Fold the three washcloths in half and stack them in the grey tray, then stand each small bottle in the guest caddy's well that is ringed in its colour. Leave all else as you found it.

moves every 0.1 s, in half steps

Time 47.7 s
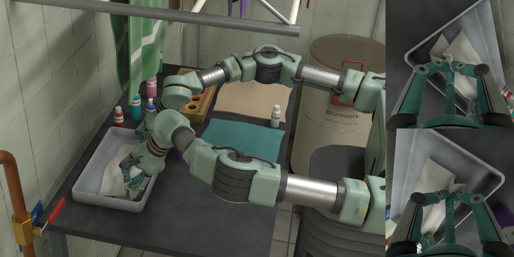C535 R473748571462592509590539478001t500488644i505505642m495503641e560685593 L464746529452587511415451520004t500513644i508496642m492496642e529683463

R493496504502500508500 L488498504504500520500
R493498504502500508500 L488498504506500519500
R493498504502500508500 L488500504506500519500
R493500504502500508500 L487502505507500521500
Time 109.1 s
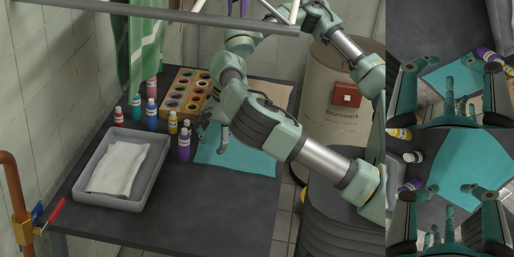C535 R532725587493600501597507476049t500468647i528516647m471516647e594660625 L523725549494600502403493523050t500533646i528484647m471484646e539659478

R519506515 L518506513
L510502506
hold
L504498498500500500500
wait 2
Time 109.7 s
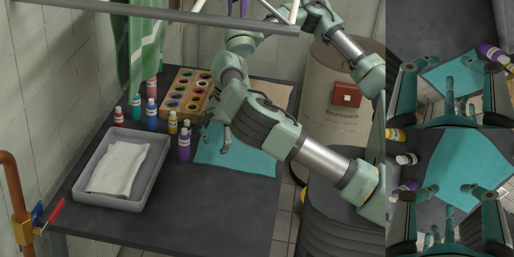C535 R534726588495600501597506476049t500468647i528516647m471516647e595660627 L524725550495600501403495523050t500533646i528484647m471484646e539660480

hold
hold
R500496496 L500498496
hold
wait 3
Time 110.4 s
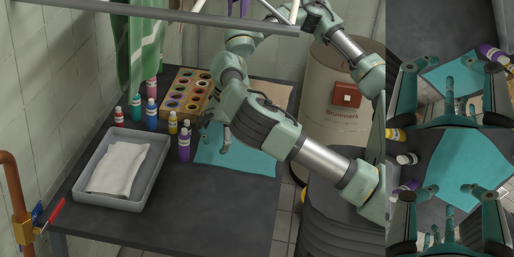C535 R533726588495600501597506476049t500468647i528516647m471516647e595660626 L524725550495600501403495523050t500533646i528484647m471484646e539660479

hold
Re491524505
Re488546511
Re485562515
Re482568512
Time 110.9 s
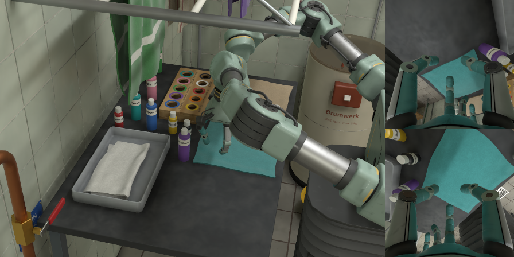C535 R533726588495600501597506476049t500468647i528516647m471516647e594665628 L524725550495600501403495523050t500533646i528484647m471484646e539660479

Re482566510
Re481568506
Re482570505
Re479566500
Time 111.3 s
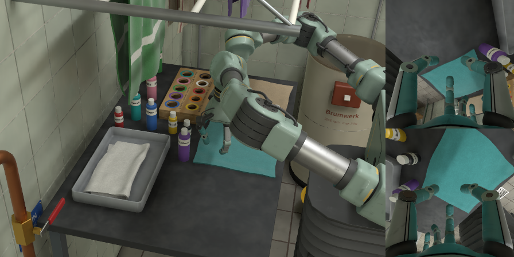C535 R533725588495600501597506477049t500468647i528516647m471516647e592676630 L524725550495600501403495523050t500533646i528484647m471484646e539660479

Re480562497
Re482562496
Re483552493
hold
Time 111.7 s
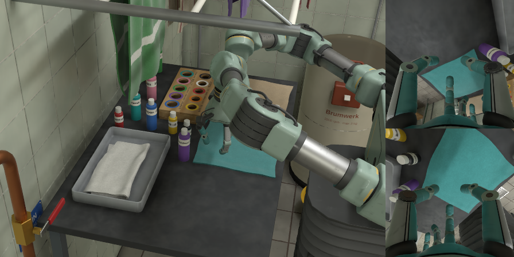C535 R533725588494600501597506476049t500468647i528516647m471516647e589685630 L524725550495600501403495523050t500533646i528484647m471484646e539660479

hold
hold
hold
hold
R506500503 L506500503
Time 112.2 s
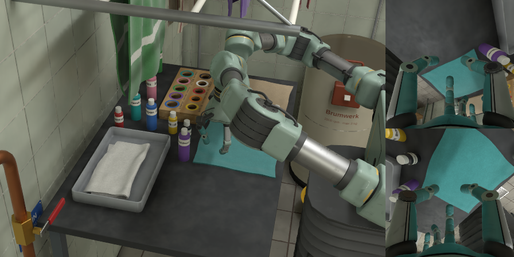C535 R533726588495600501597506476049t500468647i528516647m471516647e589687629 L524725550495600501403495523050t500533646i528484647m471484646e539660479

R512504509499500498500 L510502510
R519510519 L519508522499500498500
R526516527 L525514530
R532520533501500497500 L532522537498500496500
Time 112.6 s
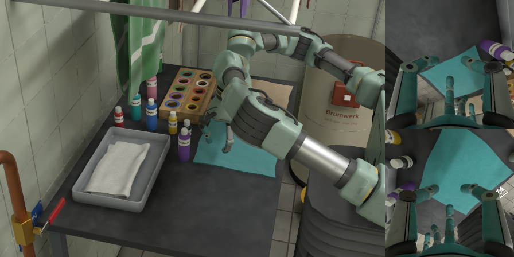C535 R536728591495600501597505476049t500468647i528516647m471516647e591688631 L527727553496600501403496523050t500533646i528484647m471484646e540661483

R536526537500500496500 L534528541
R536530537 L535532543500500496500
R536534537500500496500 L534534541
R533538536500500496500 L533538539501500497500
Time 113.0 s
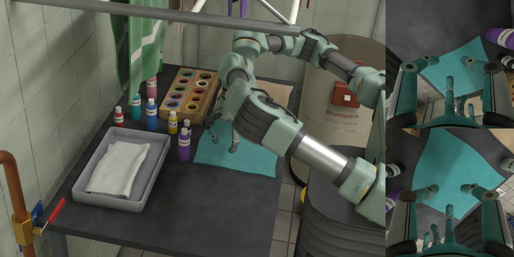C535 R542733597498600501597503476049t500468647i528516647m471516647e598691636 L532733560498600500403498523050t500533646i528484647m471484646e542665490

R531540536500500496500 L532542537501500497500
R528544535498500496500 L528544535500500496500
R524546532498500496500e531534515 L524548532
R522550529e530538513 L521552530
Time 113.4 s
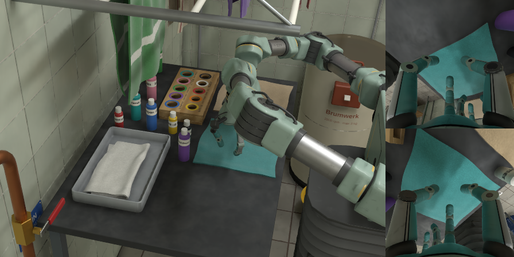C535 R546740603500600500597500476049t500468647i528516647m471516647e604695639 L536740566500600500403500523050t500533646i528484647m471484646e543670496

R519554526 L519554526
R516554521 L517552523
R514550517 L514550517
R509540513 L511542512
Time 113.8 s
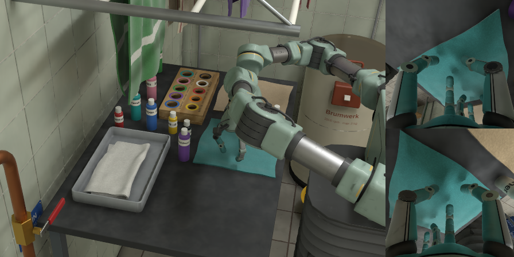C535 R548749607500600500597499476049t500468647i528516647m471516647e608700641 L538749570500600500403500523050t500533646i528484647m471484646e544676501

R507530510 L508532507
hold
hold
R502500499 L502500499
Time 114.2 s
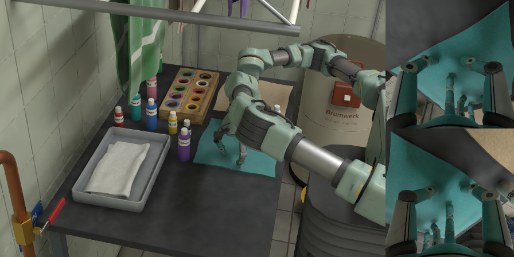C535 R549752608500600500597500476049t500468647i528516647m471516647e610703641 L539752571500600500403500523050t500533646i528484647m471484646e544679502

hold
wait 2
R503500496 L501500497
R503502496 L501502497
R501504497 L501506497
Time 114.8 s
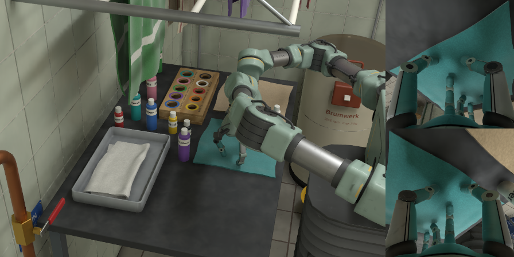C535 R549753608500600500597500476049t500468647i528516647m471516647e610703641 L539753571500600500403500523050t500533646i528484647m471484646e545679502

R501506497 L501506497
R501506497 L501508497
R502508499 L501506497
R502508499t500499500 L501508497i501500500
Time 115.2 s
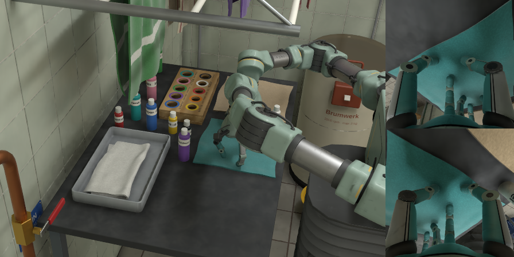C535 R549754608500600500597500476049t500468647i528516647m471516647e610703641 L539754571500600500403500523050t500533646i528484646m471484646e544680502

L501510497
Rt500499499 L501508497m500500501
R501504497i500501500 L501506497498502501500
R500504500t500503499i497498499m503499499 Lt500497499i496502499m504502499
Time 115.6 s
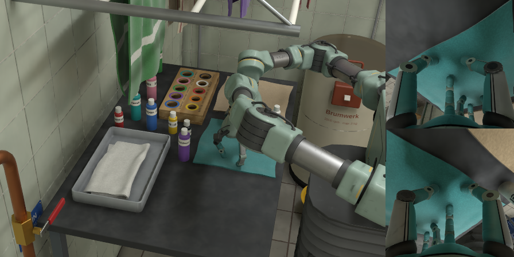C535 R549754608500600500597500476050t500467646i529516646m471516646e610704641 L539754571500600500403500524050t500533646i528484646m471484646e545681502

Rt500509498i489494497m511494497 L500504496t500488496i485508495m515508495
R501504502t500518494i478487491m522488491 L501504493500500500500t500478492i474515488m526515488
Rt500526488i467481481m533481481 Lt500472487i466520479m535520479
R504502503t500525488i470483480m530483481 L501500493t500478489i475515483m526515483
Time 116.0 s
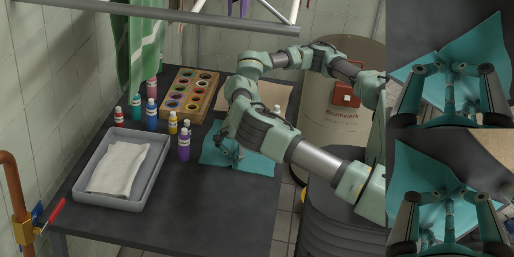C535 R549755608501600500597499476000t500487639i506504636m495503635e610704641 L539755571500600500403500524000t500512639i504497635m495497636e544681502

Rt500513495i486492492m514492492 L502498492t500490497i490506496m510506496
R504500503501500502500t500506500i495496500m504498501 L502502492t500495500i497502501m504502501
R504504503t500503501i498498502m500500503 L501506493t500497501i500500503m501500503
R504506503t500503500i499499502m499501503 L501508493i501499502m500499502
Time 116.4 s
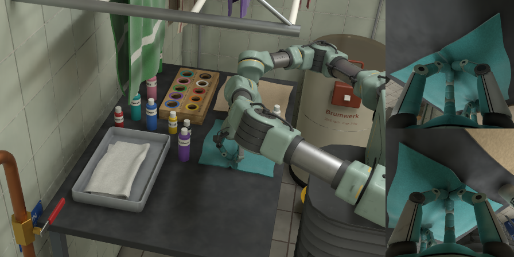C535 R549755609499600500597500476001t500487642i507504640m495503638e611704641 L538755570500600500403500524002t500513642i505497639m494497639e544681501

R504508503t500499501i504502503m494504505 L501508493t500500501i506497505m495497504
R505508504t500496502i508505505m489506507 Lt500520503i488507501m514508500
R505506504t500494503i510506505m488507507 L501506493t500512500i473516490m527516490
R503506505t500495504i509504505m490506507 L498506492t500509501i477513491m523513491
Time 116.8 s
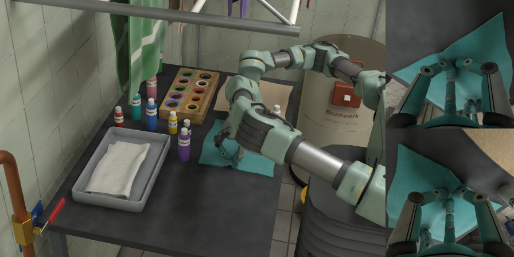C535 R549755609499600500597501476011t500486643i511507643m488506643e611704642 L540754570500600500403500524006t500524643i504501646m496503645e544681501

R503506505t500494504i508504505m492505505 L493508492t500499502i491502496m508502496
R501508506501500497500t500498502i502501502m498501502 Lt500495504i502495501m499493501
Rt500508497i490494495m510495495 L492508493t500494503
R503508505t500517492i480487486m521488486 L493506492i499498501m502496501
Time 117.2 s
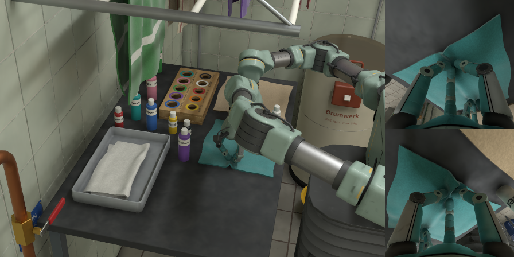C535 R549754610499600500597501477007t500488644i508506643m489506644e611704642 L539754569500600501403500524004t500518646i505498646m494499646e543680500

R504506507t500524485i472483476m530483476 L497506490t500500499i491504497m509502497
Rt500523485m528483476 L499506489t500496497i486508493m515506493
R506504506t500523485i477484479m527484477 L499506489t500498498i489507494m514505494
R504504507i481485482 L497506490t500493497i484509490m519507490
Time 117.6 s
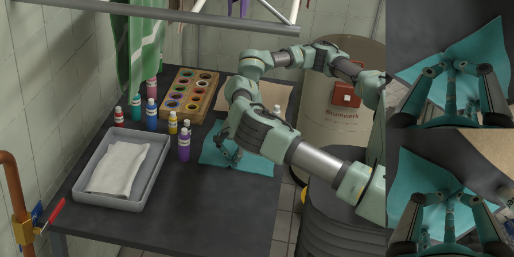C535 R549754610499600500597500477001t500489643i501505640m492505643e612704642 L539754569500600501403500524003t500517645i503500647m493501647e543680500

R504506507 L494506489t500488494i478512483m526510483
R505506509 L494506489t500482490i469516472m535514471
L494504489t500480488i465518465m540516464
R502506508m528485476 Lt500481488i464518464m540515464
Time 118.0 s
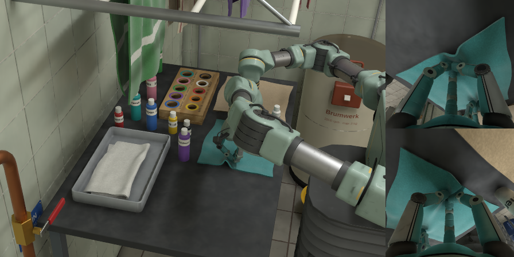C535 R550754611500600500597500477001t500489643i500505639m491504643e612703642 L539754568500600501403500524000t500511642i502502646m493504646e542680499

R502506508
L496506493m540515463
hold
R503504505
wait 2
L498494496
L495488496496498502500i466517465m539515464
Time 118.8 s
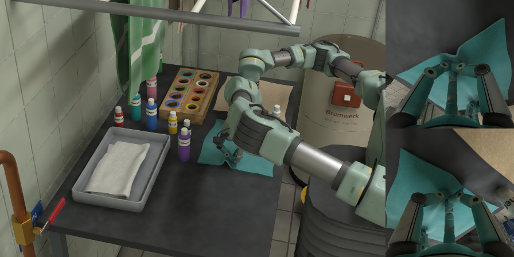C535 R550754611500600500597500477001t500489643i500505639m491504643e612703642 L539754568500600501403500524000t500511642i502502646m493505647e542680499

L495484496t500487493i474512476m531510475
L499480498498498501500t500496500i494501493m512499492
L502482504t500512504i517488500m489486499
L505488509t500504504i511492501m492491500
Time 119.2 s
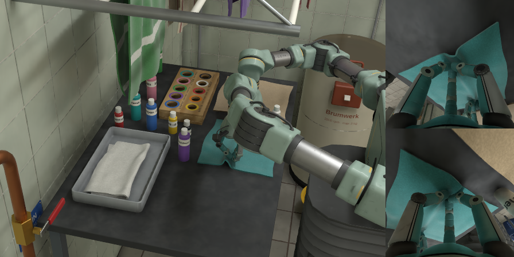C535 R550754611500600500597500477001t500490643i500505639m491504643e612703642 L538752568500600499403500523001t500512643i505498645m492501645e543678499

L504492512t500512503i516490501m487488501
L505494513t500504501i507495501m494493501
L503494514t500511500i511493500m490491500
L502496512t500517500i516491500m485490500
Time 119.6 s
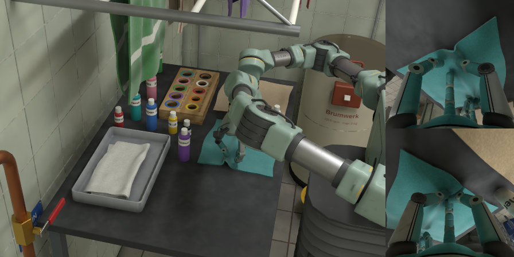C535 R550754611500600500597500477001t500490643i500505639m491504643e612703642 L538751570500600499403500523030t500524646i519489646m481489646e544678501

L503496510t500516500i515491500m485491500
L502498508
L503498505t500504500m495497500
Li502499500
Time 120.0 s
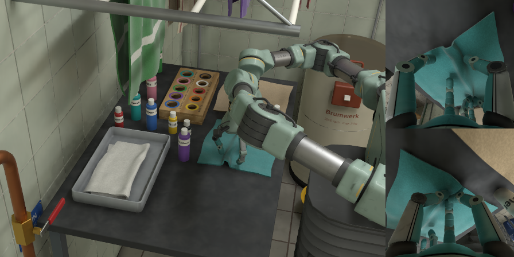C535 R550754611500600500597500477001t500490643i500505639m491504643e612703642 L538751572500600499403500523062t500539646i534480646m466480646e545678503

hold
hold
L503500496t500496500i497502500m503502500
L502502495502500499500t500495500i496503500m504502500
L501504493t500495500
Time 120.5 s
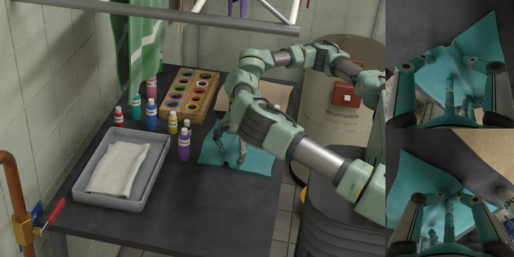C535 R550754611500600500597500477001t500490643i500505639m491504643e612703642 L539751572500600499403500523058t500537646i532481646m468481646e545678503

L501506493t500496500i496502500m504502500
Lt500497499i496502499m503502499
Lt500489497i486508496m513508496
Lt500498500i497502500m503502500
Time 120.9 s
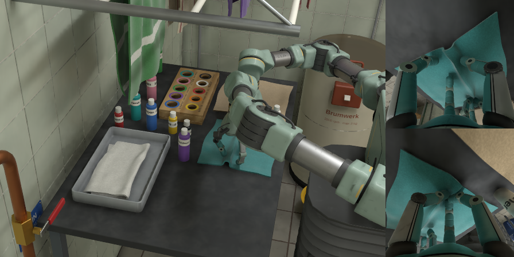C535 R550754611500600500597500477001t500490643i500505639m491504643e612703642 L539752571500600500403500523044t500530645i526485645m474485645e545679502

Lt500492498i491506497m509506497
Lt500505502i506497502m495497502
hold
hold
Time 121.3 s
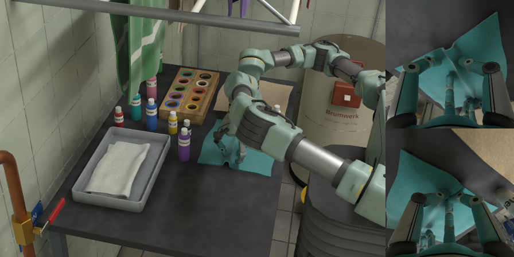C535 R550754611500600500597500477001t500490643i500505639m491504643e612703642 L539752571500600500403500523043t500530646i525486646m475486645e545679502

L502500499500502500500i503498501m497498501
L502504499
L502506499
L504508498
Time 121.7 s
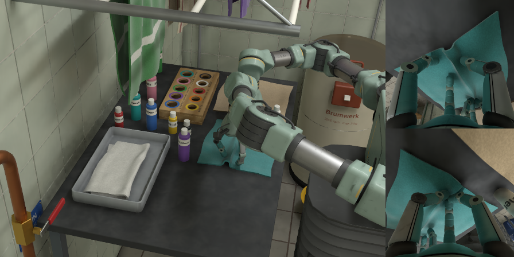C535 R550754611500600500597500477001t500490643i500505639m491504643e612703642 L539753571500600500403500524048t500532647i528484647m472484646e545679502

L502508499
L502508499
L502508499
L501508497
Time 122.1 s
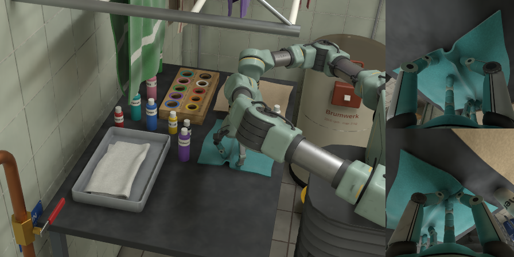C535 R550754611500600500597500477001t500490643i500505639m491504643e612703642 L539754571500600500403500524048t500532647i528484646m472484646e545680502

hold
L501506497
L501504497t500494498i494504498m506504498
Lt500489497i487507496m513508496
Lt500485495i481511493m518511493
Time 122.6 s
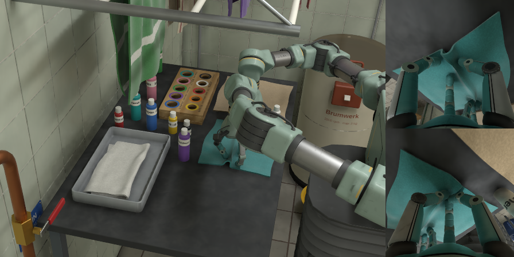C535 R550754611500600500597500477001t500490643i500505639m491504643e612703642 L539754571500600500403500524033t500526645i521488644m480488644e544680502

Lt500484494i480511491m518511492
L503502496t500488496i487508494m513507494
Lt500496500i497502500m503501500
L502502495t500501502i504498504m497498504
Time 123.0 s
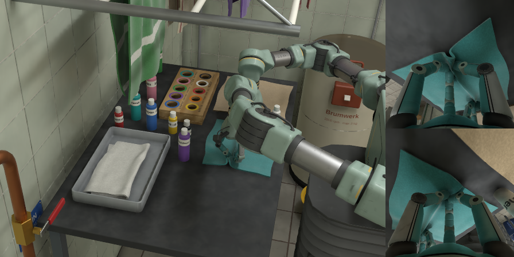C535 R550754611500600500597500477001t500490643i500505639m491504643e612703642 L539755571500600500403500524007t500515642i508495640m492495639e544681502

L501504497t500502503i505497505m494497505
L501506497i505497504
L501508497i504498503m495498503
Lt500503503i504498503
L503506496i505498503m495498503
Lt500506503i506497503m494497503
L502506495t500509502i510495503m491496503
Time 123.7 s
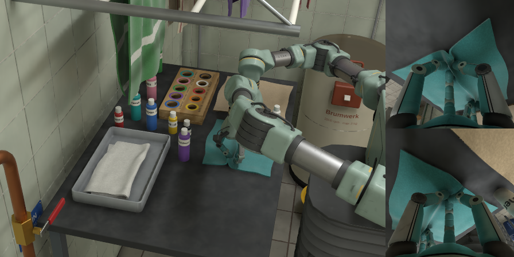C535 R550754611500600500597500477001t500490643i500505639m491504643e612703642 L539755571500600500403500524012t500515644i511493643m488493643e544681502

Lt500511502i511494503m489494503
L500504496t500512503i512493503m489494503
Lt500512504i512493504m488493504
L501504497t500512504i512493504m488493504
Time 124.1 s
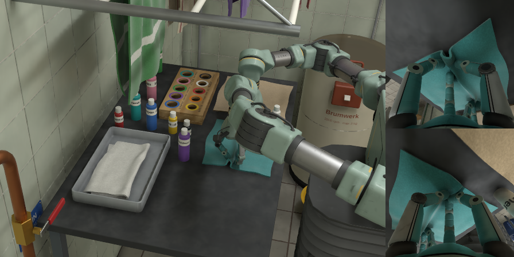C535 R550754611500600500597500477001t500490643i500505639m491504643e612703642 L539754570500600500403500524024t500520644i517490644m483490644e544681502

Lt500512504i512493504m488494504
Lt500507503i507496503m494497503
Lt500499500i498501500m502502500
L500506496t500493498i491506497m509506497
Lt500489496i486508494m514508494
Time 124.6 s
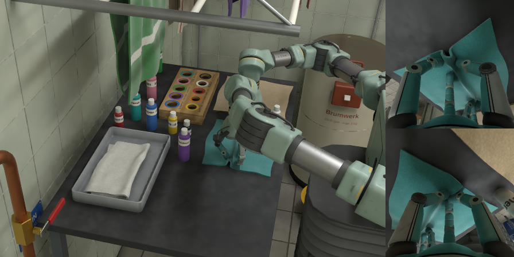C535 R550754611500600500597500477001t500490643i500505639m491504643e612703642 L539754570500600500403500524027t500522645i519489645m482489645e544680502

L500504496t500488495i484509492m516509492
Ri482485482 Lt500487494i485509491m516509491
L503502496t500493498i494504498m506504497
L503502496t500497500i500501501m499500501
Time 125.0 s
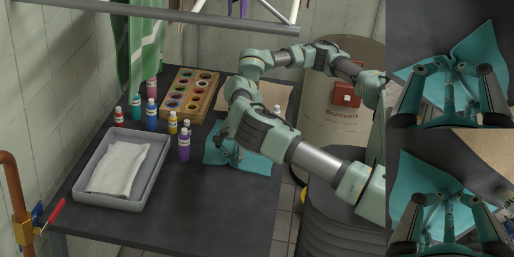C535 R550754611500600500597500477001t500490643i500505639m491504643e612703642 L538755570500600500403500524003t500514643i507496640m495496639e544681501

Lt500499501i502499502m496499503
L503504496t500500501i504498503m494498504
Lt500501502i505498504m494498504
Rm529485476 Lt500502502i505498503m495498503
Li505498503m495498503
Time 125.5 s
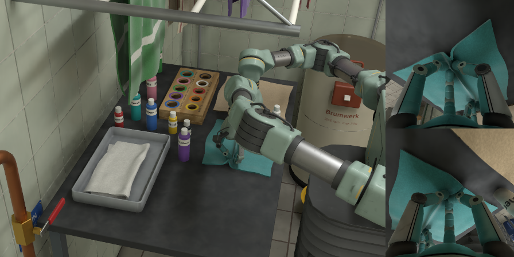C535 R550754611500600500597500477001t500490643i500505639m491504643e612703642 L538755570500600500403500524009t500514644i510494643m490494644e544681501

Lt500503502i505497503m495498503
L502506495t500505502i506497503m495497503
Lt500505503i507496504m493496504
L501506493t500502503i505497504m495498504
L501504493t500498500i497502499m503502499
Lt500491496i488507493m512507493
Lt500488494i486509491m515509491
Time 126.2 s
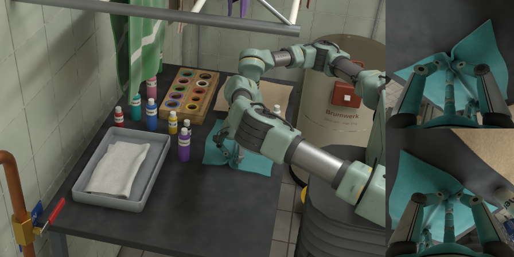C535 R550754611500600500597500477001t500490643i500505639m491504643e612703642 L538754570500600500403500524005t500513644i508495643m492495643e544680501

Li487508492
L502504492t500486493i484510490m514509490
Lt500483490i481512486m517511486
Lt500476485i474515477m523515478
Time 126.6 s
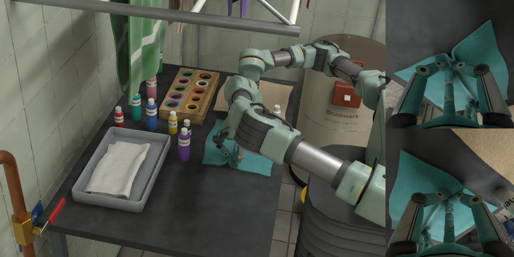C535 R550754611500600500597500477001t500490643i500505639m491504643e612703642 L538755570500600501403500524001t500512644i506496643m496496642e543680501

L500506491m524516478
L500504491t500476484i473516476m524516477
L501504490
L501504488
hold
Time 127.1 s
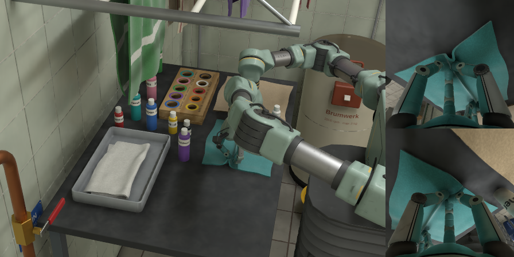C535 R550754611500600500597500477001t500490643i500505639m491504643e612703642 L538755569500600501403500524001t500512644i506496643m496496642e543680500

L500506491
hold
hold
Lt500476485
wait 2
R501496502 L500496491
R499486498 L501486488
R496470493 L500468484
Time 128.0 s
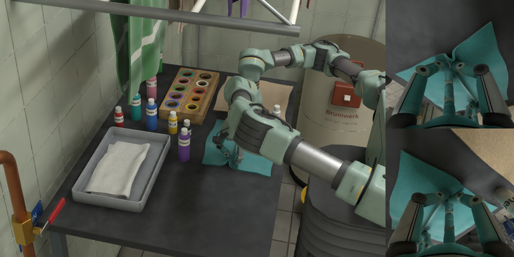C535 R550754611500600500597500477001t500490643i500505639m491504643e612703642 L538754569500600500403500524001t500512644i506496643m496496642e543680500

R493452488 L498450480498498501500
R490436481 L497434474499498503500
R487428473502500504500 L494428467500498504500
R485428465504502507500 L491428462499498507500
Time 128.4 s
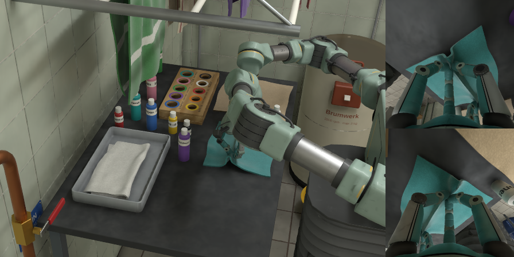C535 R548746609500600500597500477000t500490643i500505639m491504643e609699641 L538746566499600500403499524001t500512644i506496643m496496642e542674496

R484430458503502510500 L486430458500498509500
R482434455504500512500 L483434452501500511500
R482436450504500512500 L480436447501500511500
R480440447504500512500 L478440443503500510500
